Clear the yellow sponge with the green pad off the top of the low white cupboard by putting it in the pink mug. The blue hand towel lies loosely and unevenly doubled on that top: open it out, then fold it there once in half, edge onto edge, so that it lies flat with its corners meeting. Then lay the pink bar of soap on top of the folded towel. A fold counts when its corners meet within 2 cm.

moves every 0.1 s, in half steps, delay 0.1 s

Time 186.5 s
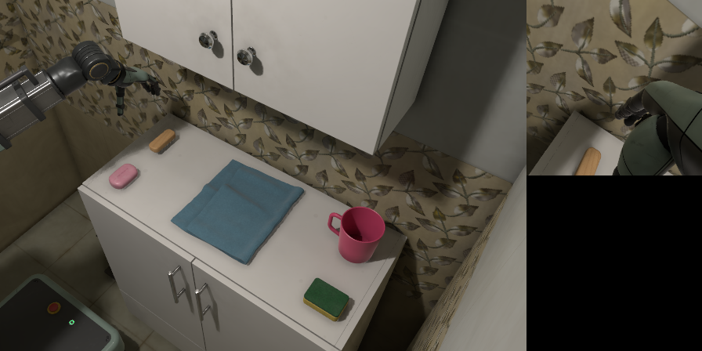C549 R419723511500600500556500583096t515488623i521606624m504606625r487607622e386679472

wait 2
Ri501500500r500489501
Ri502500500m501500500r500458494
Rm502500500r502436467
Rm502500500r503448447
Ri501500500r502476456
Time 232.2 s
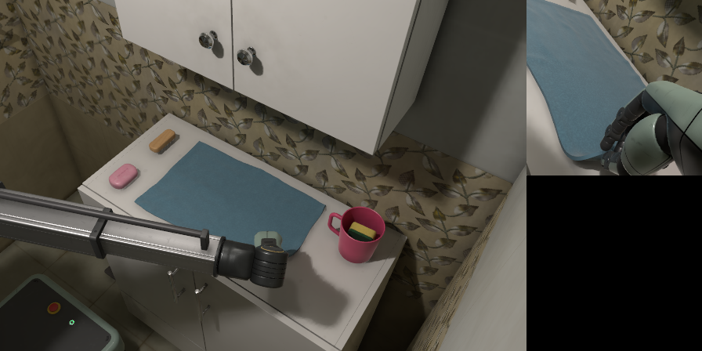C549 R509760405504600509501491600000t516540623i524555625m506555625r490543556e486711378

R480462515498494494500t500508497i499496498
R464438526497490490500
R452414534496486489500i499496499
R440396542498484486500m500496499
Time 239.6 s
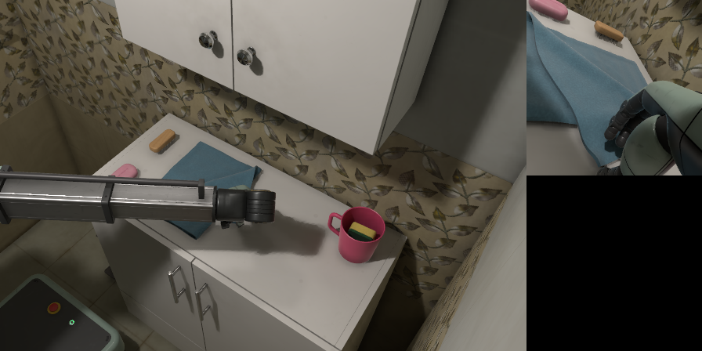C549 R490766442496600508462491592032t515523624i524570625m507570625r490540566e481716415

R499522503t500502500i500498500m500498500
R499512503t501504500i500499500
R497504505t501508499i499497500m500496499r500501498
R496502508t500503500i500498500m500497500r500501500
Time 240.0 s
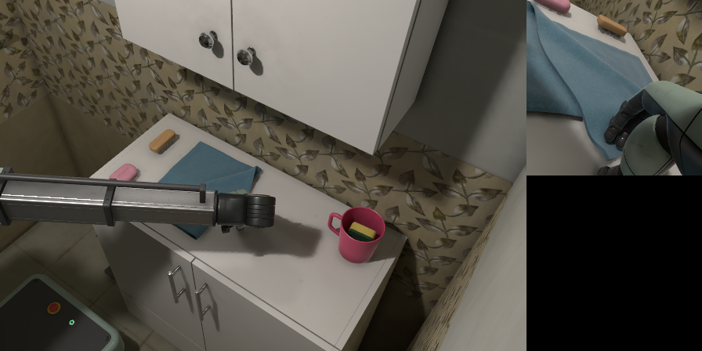C549 R490770443496600508463491592028t515525624i524569625m507569625r490540566e481720415

R497502509t500501500i500499500m500499500
R497500509t500504499i500497499m500497499r500500499
R497500509t501507498i500496499m500496499r500500497
R497500509t501510498i499495499m499495499
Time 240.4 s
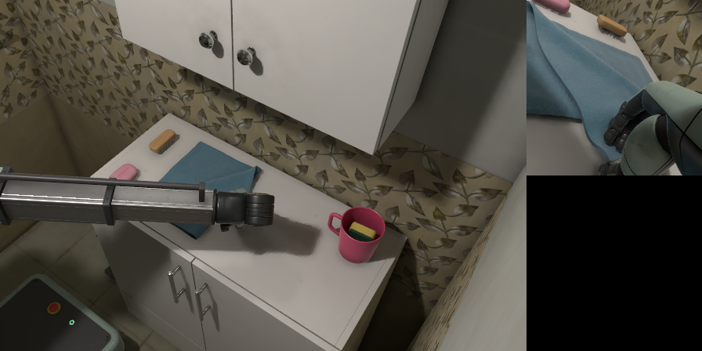C549 R490770444496600508462492592021t515529624i524566625m507565625r490541565e481720416

R497498509t501508498r500500497
R497498509i500497500m500497499r500500497
R497500509t500504499i500498500
R497500509i500498500m500498500r500501497
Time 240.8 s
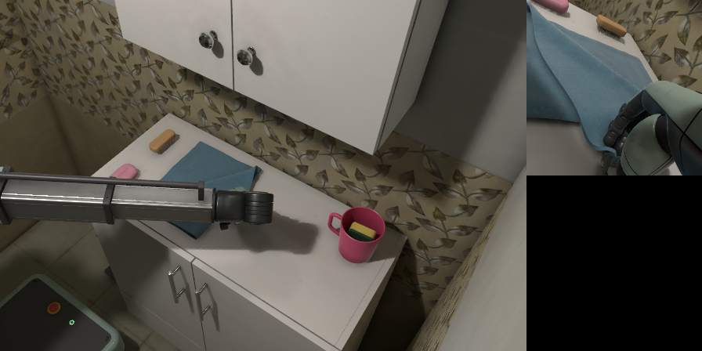C549 R489770445496600508462491592007t516538622i523561624m506561624r490541561e480720417

Ri500498500m500498500r500501497
R498498507t500502500m500498500
Rt500502500i500498500m500498500r500501498
R498490507t500502500m500498500r500501498
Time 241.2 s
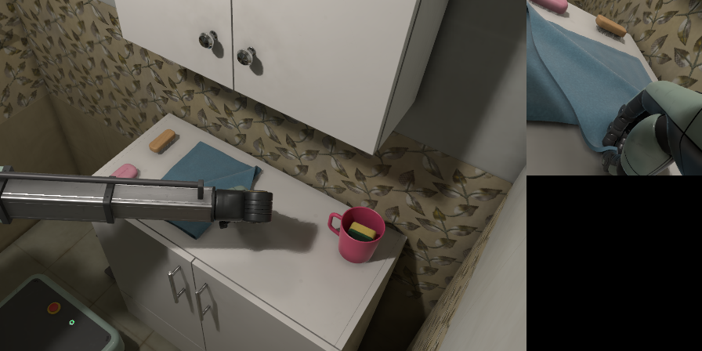C549 R489770446496600508463491592003t516541621i523558624m506558623r490542558e480720418

R497478509t500502500i500498500
R493462517t500503500m500498500r500501499
R493450523i500497499
R493450523t500503499m500498499
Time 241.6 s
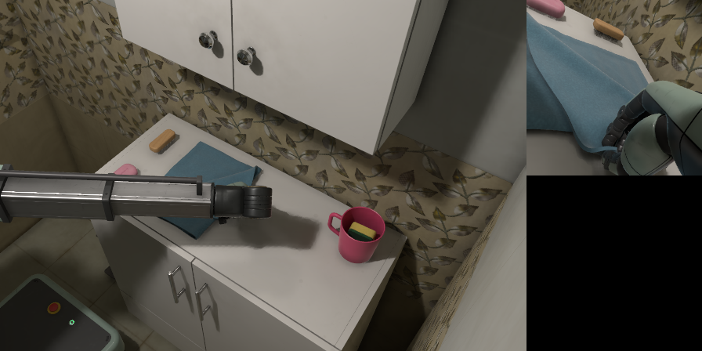C549 R488766448496600508463491592000t516542622i523558624m506557624r490543556e479718419

R493458519t500504499i499496499m500497499
R495474512
hold
hold
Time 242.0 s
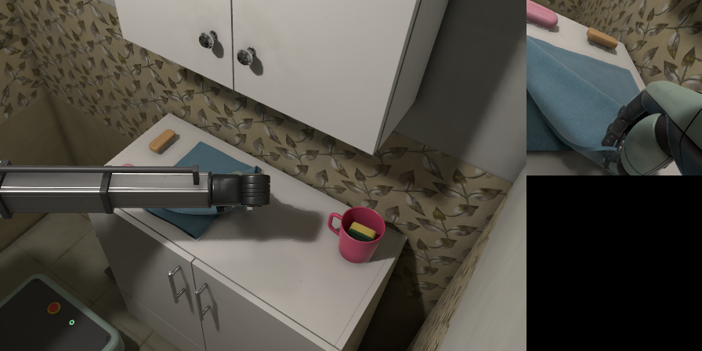C549 R487760450497600508463492592000t516542622i523557625m506556624r490543556e478712421

R500498500
R500498500t500505498m500497499
hold
R497494505i500496499
R495486510501500497500
R489470525501502496500
R481452540499504492500
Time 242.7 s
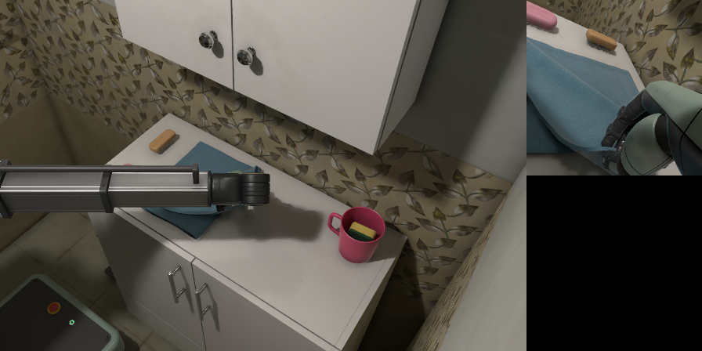C549 R487760451497600508462491592000t516542622i523556625m507555624r490543556e478711422

R472434557501506489500
R466418572500508487500
R461412582502508487500
R459410589500510487500
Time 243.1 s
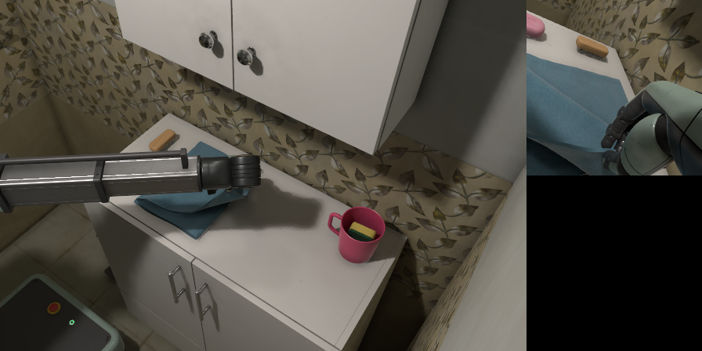C549 R484751458502600508465493593000t516542622i523556625m507555624r490543556e471702428

R455422596501510489500
R453438603499510492500
R453466608498510494500
R453498610497510497500
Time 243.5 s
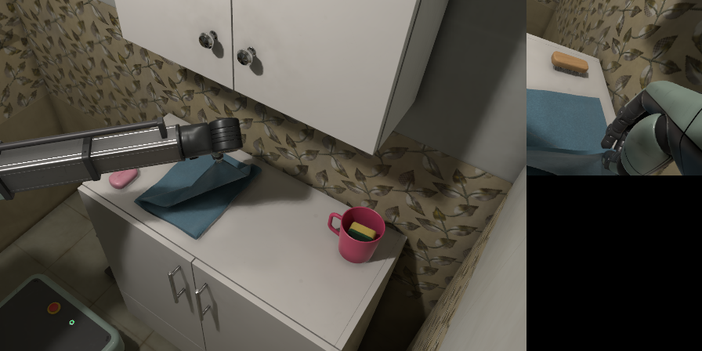C549 R477737473509599508469495595000t516542622i523556625m507555624r490543556e460691440

R455530609497512497500
R454556605496510495500
R457574600498510492500
R457584596499508492500
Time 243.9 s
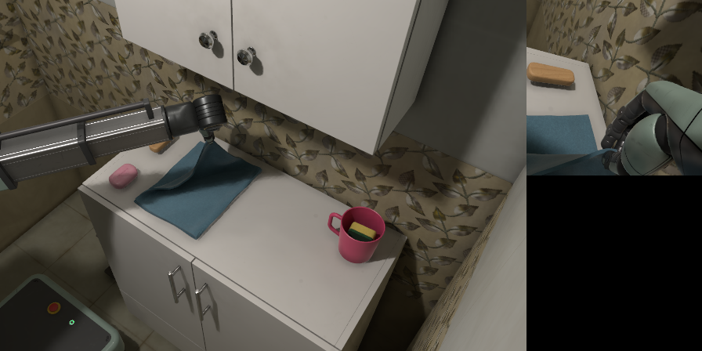C549 R470740491511599505475498597000t516542622i523556625m507555624r490543556e451692456

R461586588499508492500
R466582576500506494500
R473570561501506496500
R480552542
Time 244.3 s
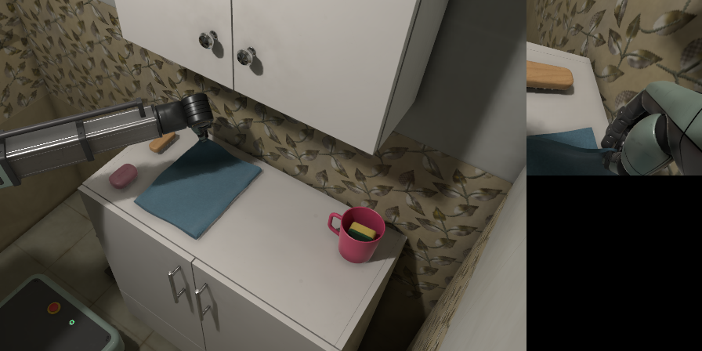C549 R464753505516599503480500598000t516542622i523556625m507555624r490543556e442703468

R487532525501502497500
R494516513
R498504507499500498500
R501500502
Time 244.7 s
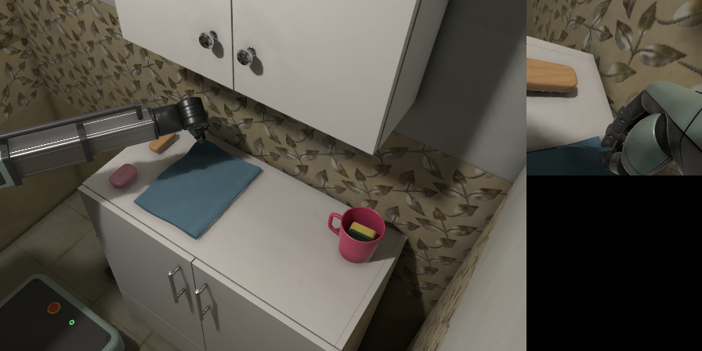C549 R461761511517599503481500598000t516542622i523556625m507555624r490543556e439710473

hold
hold
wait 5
R499506504503500501500
R499514509504500501500
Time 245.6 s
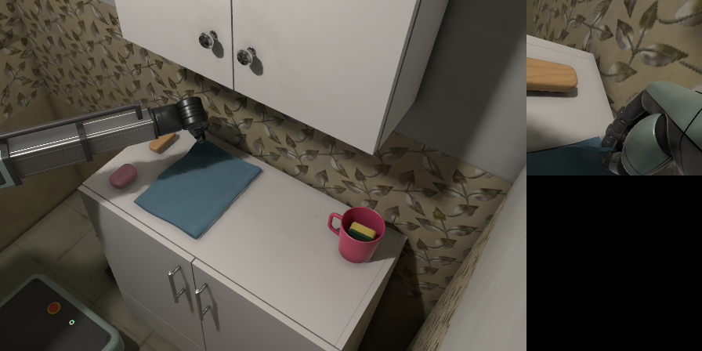C549 R461761511517598503481500598000t516542622i523556625m507555624r490543556e439710473

R495526518507500502500
R493532523509500501500
R493532523509500501500
R494526521509500501500
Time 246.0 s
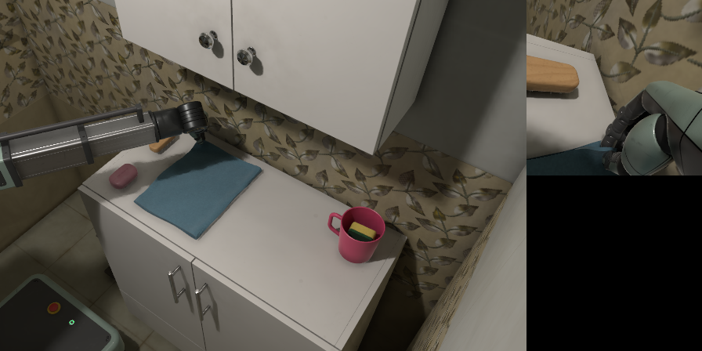C549 R461765514516598507481497598000t516542622i523556625m507555624r490543556e438713474

R495516516t500502500i500499500m499499500r500499502
R496508514t500497501i500502500m500502501r500497506
R497500511t499489502i500507501m500508501r500498506
R497496511t499487502i500508501m500510501r500499506
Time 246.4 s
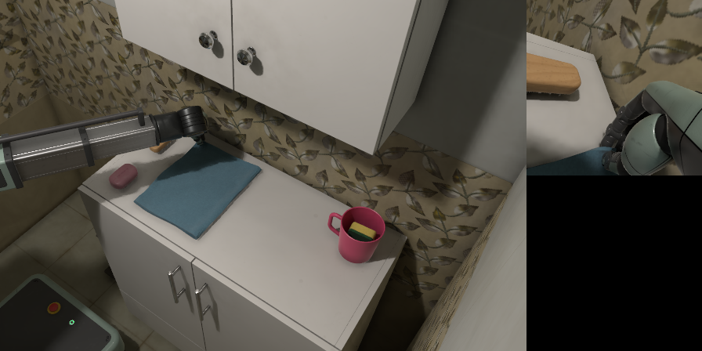C549 R460768517516598510481493598002t516540623i524557625m506556625r490541559e438717475

Rm500507500r500499505
Rt500495500i500503500m500503500
Rt500499500
Rr500500501
hold
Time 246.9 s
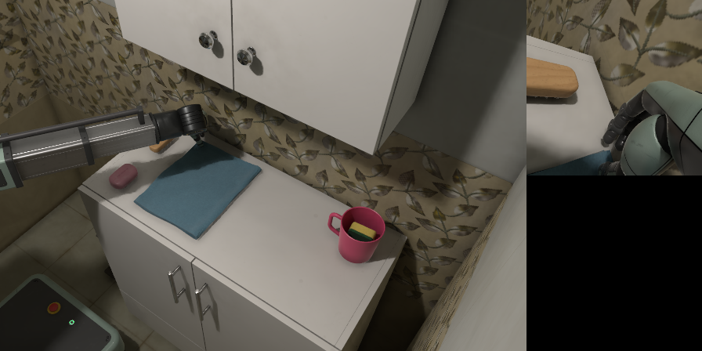C549 R460767518516598510481493598021t515529625i524565626m506565625r490540566e438717476

hold
R500488500
R500476500t500499500i500501500m500501500
R494460496500498500500
R486450490498494501500i500501500m500501500
R470450478497486503500t500497500i500503500m500503500
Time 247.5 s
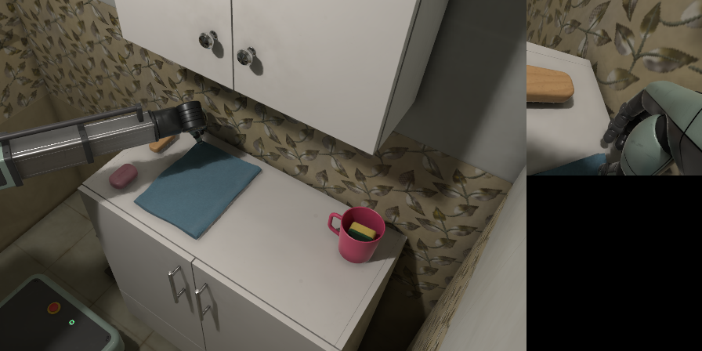C549 R459763517516598510481493598023t515528625i524566626m506566625r490540566e438714476

R454456467495480504500t500499500i500501500m500501500
R437472455495474504500t500496500i500504500m500504500
R429484449493470504500t500499500i500501500m500501500
R423492445494466506500t500496500i500504500m500504500
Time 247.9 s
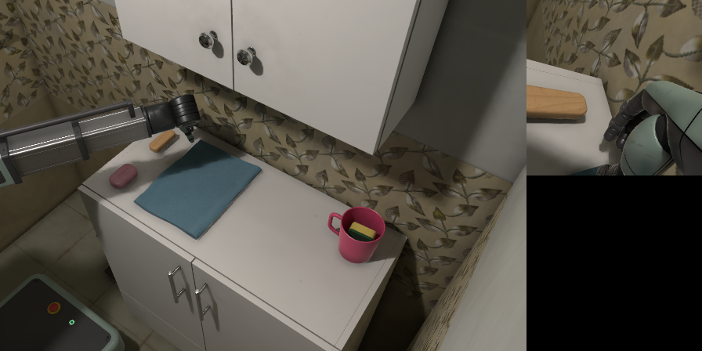C549 R451757512513599509470495595028t515525625i524568626m506568625r490540566e435708473

R421496444494466506500t500499500i500501500m500501500
R421496444494464506500t500496500i500504500m500504500
R421496444491464505500t501499500i500501500m500501500
R421494444491464505500t501496500i500504500m500504500
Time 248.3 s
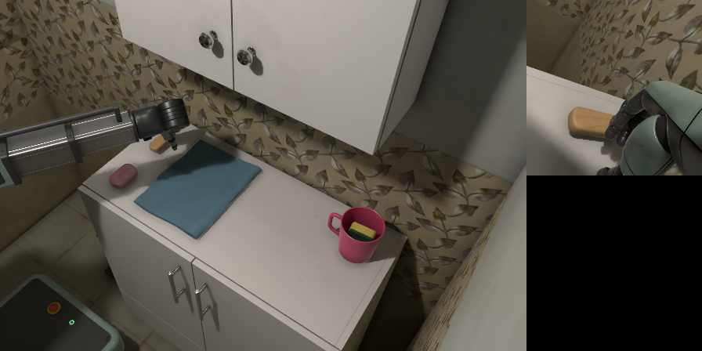C549 R439756503509599508453497588034t514523625i524572626m506572625r490540566e428706467

R421496444492466507500t500499500i500501500m500501500
R421496444492466507500t500496500i500504500m500504500
R421496445492466507500t500499500i500501500m500501500
R421494445491464505500t500496500i500504500m500504500
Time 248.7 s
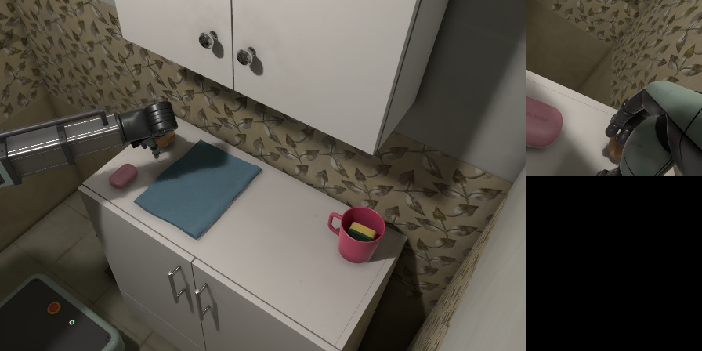C549 R425755493505600505437499577040t515520625i524575626m506575625r490540566e421705463

R421494445492464507500t500499500i500501500m500501500
R427494448494468506500t500496500i500503500m500504500
R435496454494472506500t500499500i500500499m500501500
R448498464495478504500t500496500i500504500m500503500
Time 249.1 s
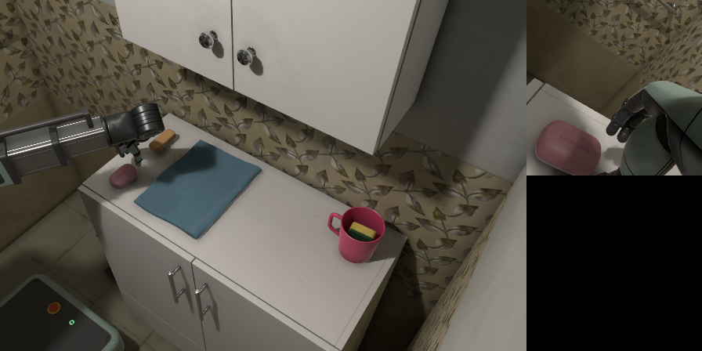C549 R413755485502600502423500564045t515517625i524577626m506578625r490540566e414704460

R465498476497484503500t500493500i500506500m500506500
R481500487496490501500t500490500i500510500m500509500
R492498494t500489500i500511500m500511500
Rt500490500i500509500m500509500
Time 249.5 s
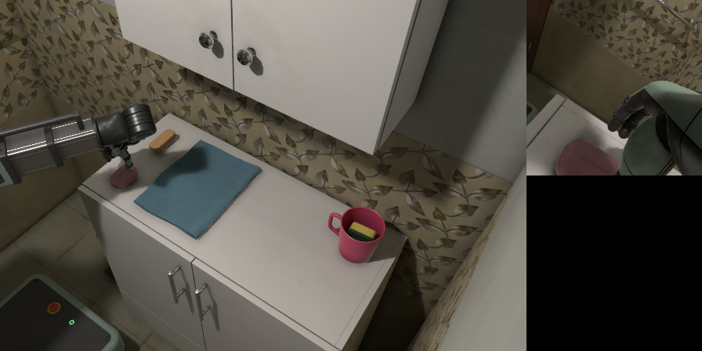C549 R407755480500600500418500557061t515509625i524585625m506585625r490540566e409704458

R500498500500500500500t500494500
R501500502
hold
R501504502
R500510500
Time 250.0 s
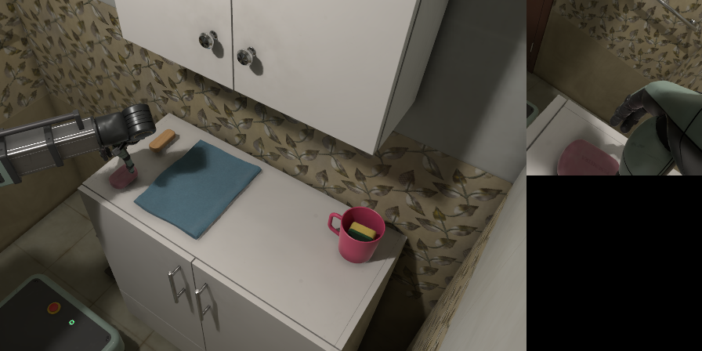C549 R407754480500600500417500556076t515501625i524592625m507592625r490540566e409704458

R500524500t500502500i500499500m500498500
R502538499500498500500t500504500i500498500
R502552499t501500500i500499500m500499500
R502558499t500499500
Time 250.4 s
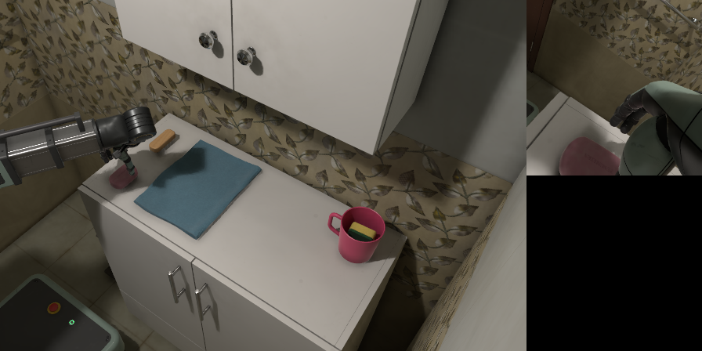C549 R407758480500600500417500556073t515503625i524591625m506591625r490540566e409707458

R503554501t500504500i500497500m500497500r500500499
R500542500t500500499i500499500m500499500r500501500
R501526502500498500500t500501500i500499500m500499500
R500514500t500499500r500500501
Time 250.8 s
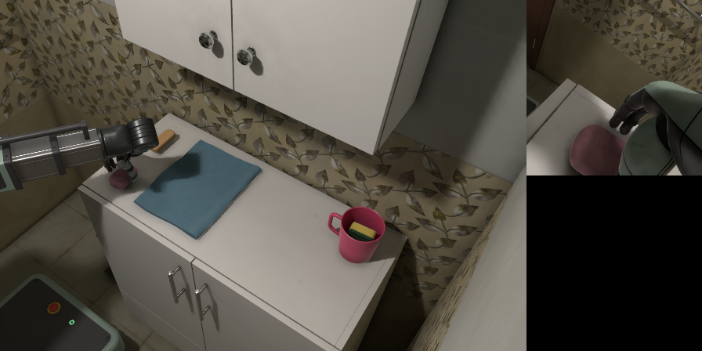C549 R407766480500600500417500556069t515505625i524589625m506589625r490540565e409714458

Rt500501500
Rt500501500
Rt500503500i500497500m500496500
Rt500506500i500493500m500493500
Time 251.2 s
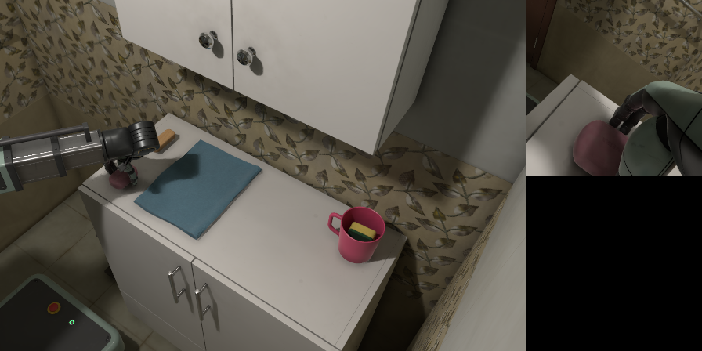C549 R407768480500600500416500555069t515505624i524589625m506589625r490540566e409716458

Rt500509500i500490500m500490500
Rt500511500i500489500m500489500
Rt500504500i500495500m500495500
Rt500501500i500499500m500499500
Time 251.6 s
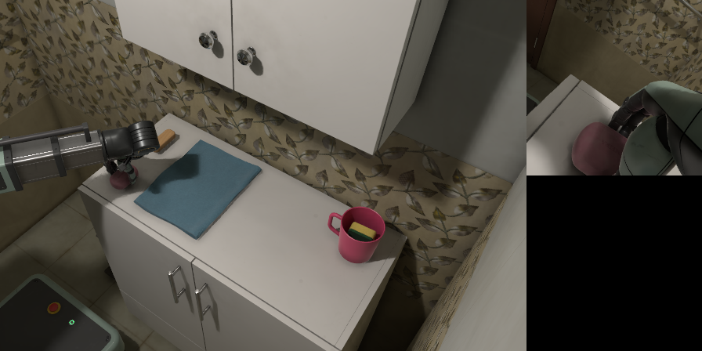C549 R407768480500600500416500555053t515512625i524579626m506579626r490540566e409716458

Rt501509499i499497499m500497499r500500498
Rt501516498i499494499m500494498r500500497
R501494502t501518498i499492499m500493498
R501486502t501518498i500490499m500490498r500500497
R501470502r500500497
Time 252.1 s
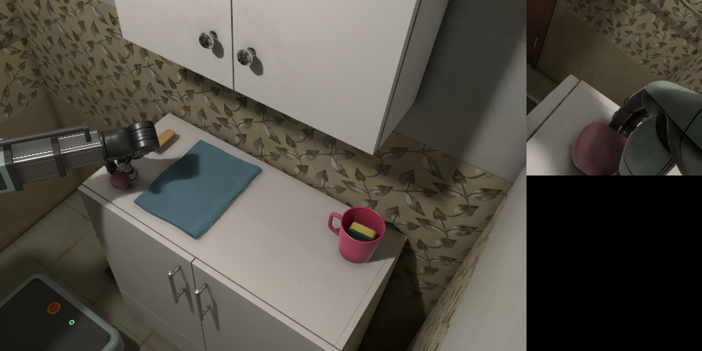C549 R407768480500600500416500555050t515514624i523579625m507579625r490540564e409716458

R500454500
R500448500t501518497m499491498r500500497
R500452500
R500466500i499491499r500501497
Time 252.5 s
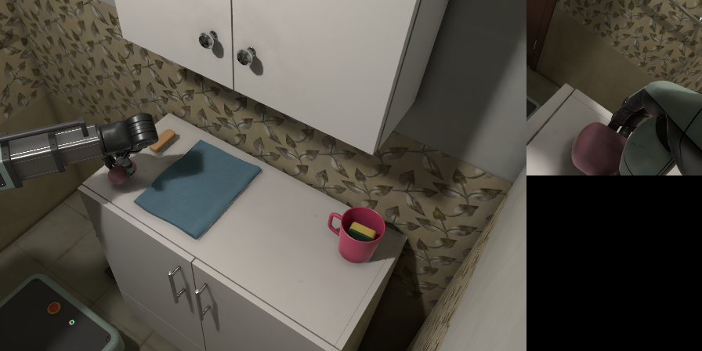C549 R407761480500600500416500555050t515514624i524578625m507578625r490540560e409711458

hold
hold
Rr500501498
hold
hold
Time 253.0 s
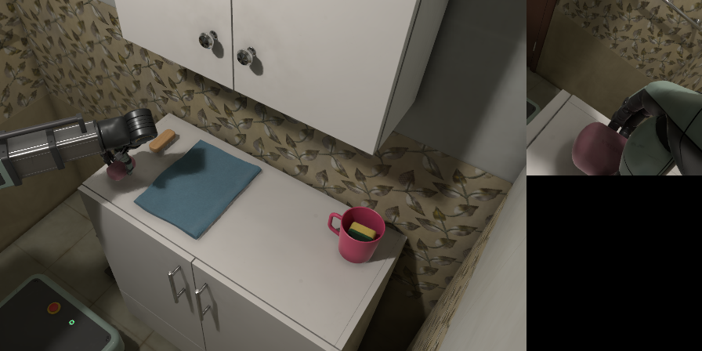C549 R407758480500600500416500555050t515514624i524579625m506578625r490542557e409707458

R515496500500504500500
R531494498500506500500
R561488495500512500500
R587486491500516500500
R610482488500520500500
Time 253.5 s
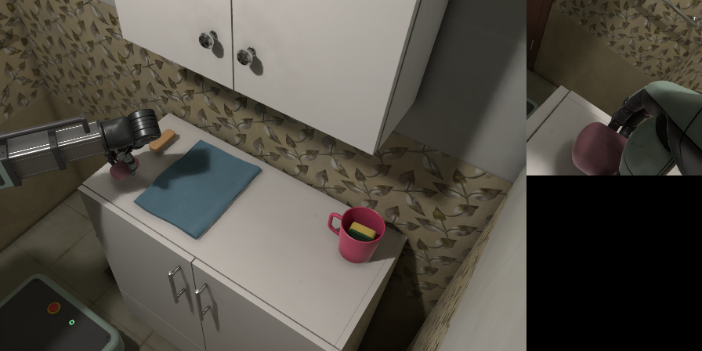C549 R411758480500600500418500557050t515514624i524579625m506578625r490542556e412707458

R622482486500522500500
R626486487500522500500
R628492486500522500500
R628502486499522498500
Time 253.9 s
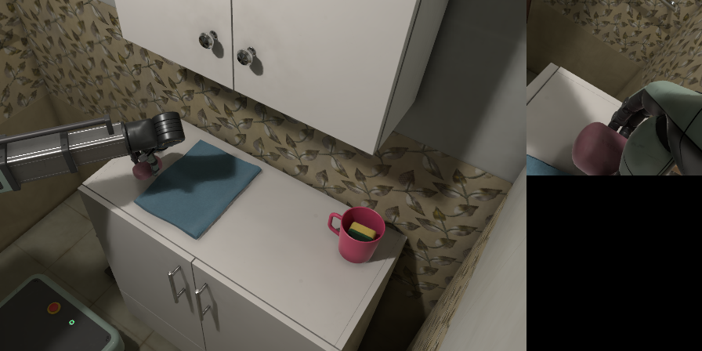C549 R429755477500600500425500566050t515514624i524579625m506578625r490542556e429705454

R626508487499524498500
R620516489499522498500
R612522489500522500500
R587532491500516500500t500518497r500501499
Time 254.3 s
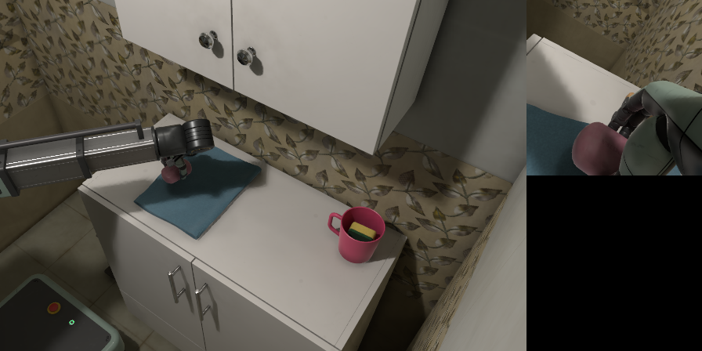C549 R449756475500600500434500575050t515514624i524579625m506578625r490542556e446706451

R561540493500512500500
R530544497
R513538500
R503528501
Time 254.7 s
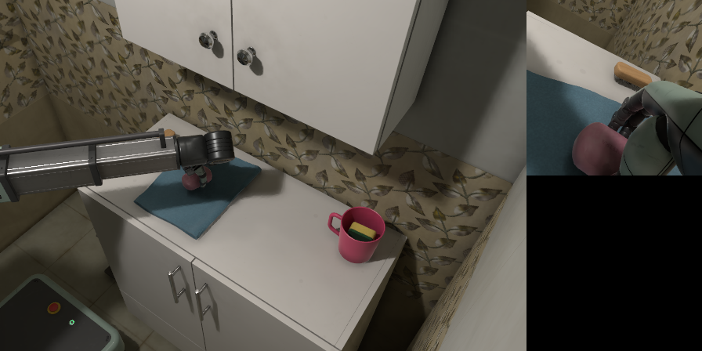C549 R462762474499600500440500580050t515514624i524578625m506579625r490543555e457711448

R501518502t500513498i499493499m500493498
R500508500t500504500i500498500m500498500
Rt500499500i500501500m500501500
hold
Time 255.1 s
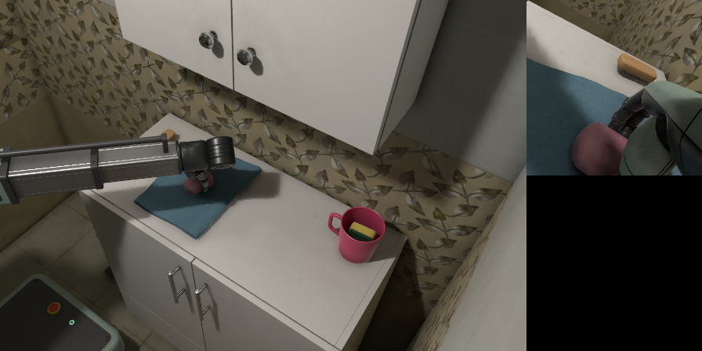C549 R462766474500600500441500581050t514513624i524579625m506579625r490543555e457714448

Ri500501500m500501500
Rt501500500i500501500m500501500
Rt500498500i500503500m500503500
Rt500494500i500507500m500507500r500499503
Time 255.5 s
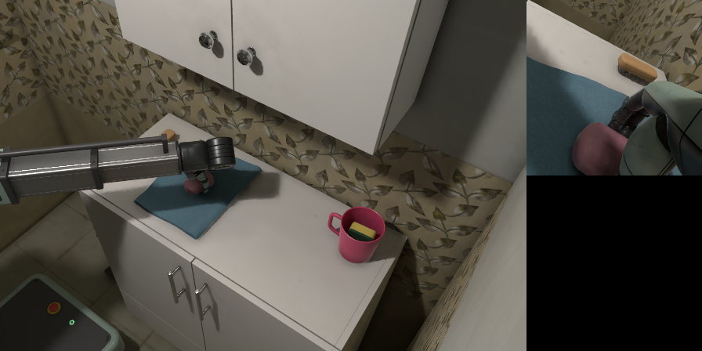C549 R462766474500600500441500580054t515511624i524581625m506581625r490543555e457714448

Rt500492500i500508500m500508500r500499505
Rt500494500r500499505
Rt500498500r500499505
Rr500499505
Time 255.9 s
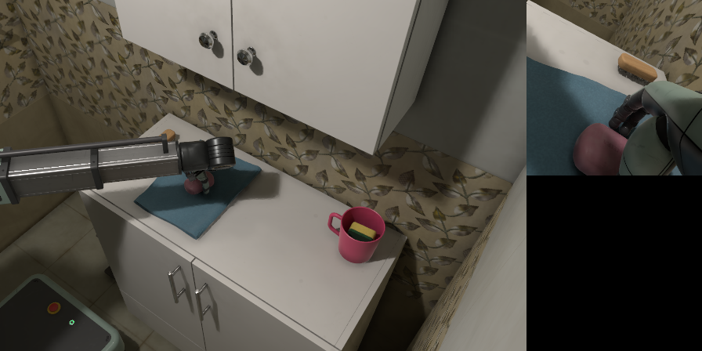C549 R462766474500600500441500580069t515504624i524588625m506589625r490542560e457714448

Rr500499505
hold
hold
R501488502t501499500i500501500m500501500
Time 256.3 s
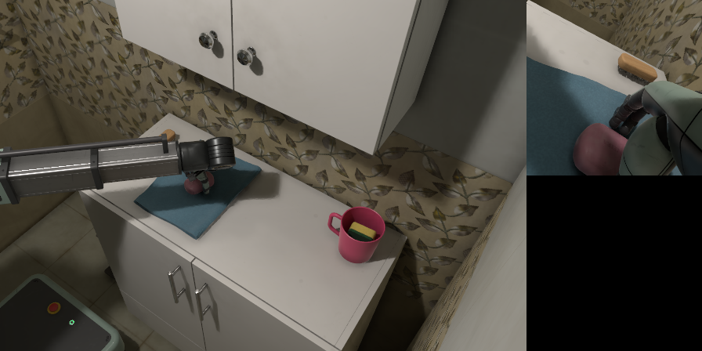C549 R462766474500600500441500580070t514504624i524589625m506589625r490541566e457714448

R498476501i500502500
R496450499499500498500t500496500i500504500m500504500
R488430495t500499500i500501500m500501500
R470414491503500495500t500496500i500504500m500504500
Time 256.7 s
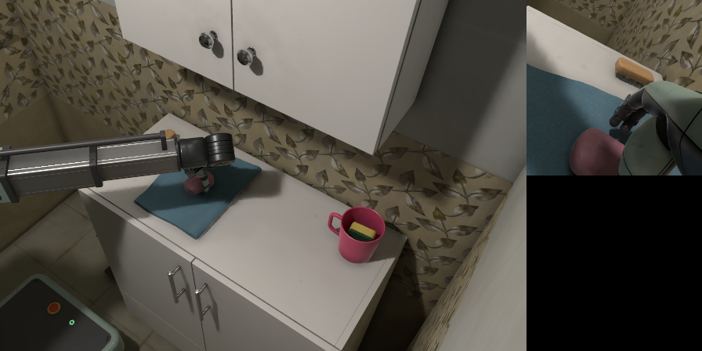C549 R462762474500600500441500580074t515502624i524592625m506591625r490541566e457712448

R450408482504500492500t500498500i500501500m500501500
R429408475505500488500t500495500i500505500m500505500
R421412471504500486500t500498500i500501500m500502500
R431428474505500488500t500496500i500504500m500505500
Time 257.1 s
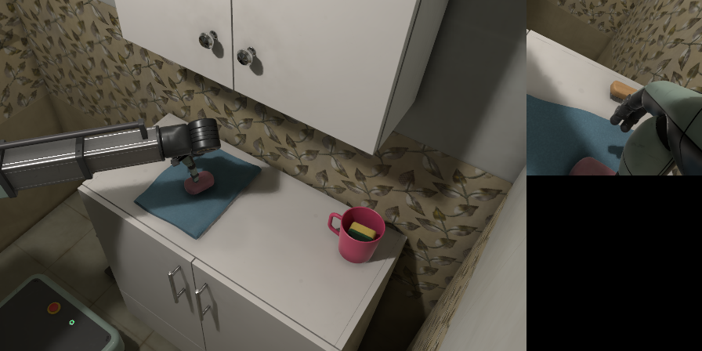C549 R454747471505600502441502580081t515498624i524595625m506595625r490541566e449699445

R448450481m500503500
R472472490
R486486496499500498500
hold
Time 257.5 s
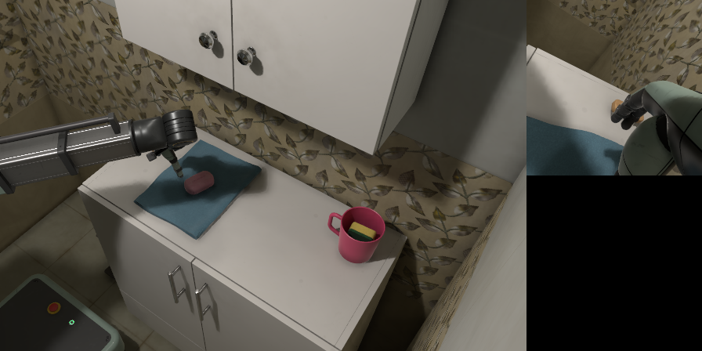C549 R446739468510599504441503581088t515495624i524598625m507598625r490541566e436691441

hold
hold
hold
hold
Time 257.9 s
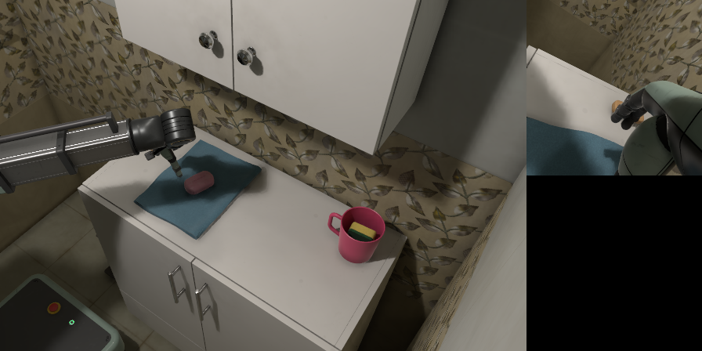C549 R445739468510599503441503581088t515495624i524598625m507598625r490541566e435690441

hold
hold
hold
hold
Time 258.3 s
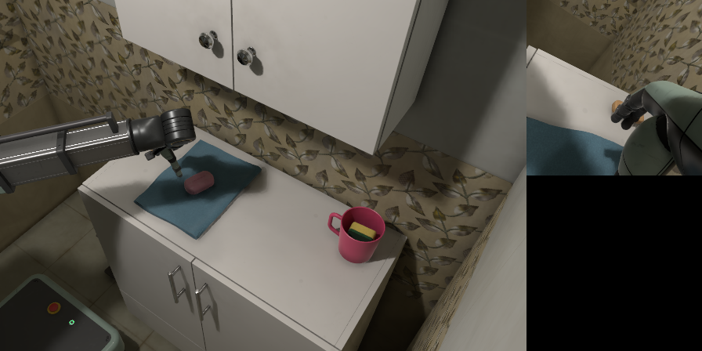C549 R445739468510599503441503581088t515495624i524598625m507598625r490541566e435690441

hold
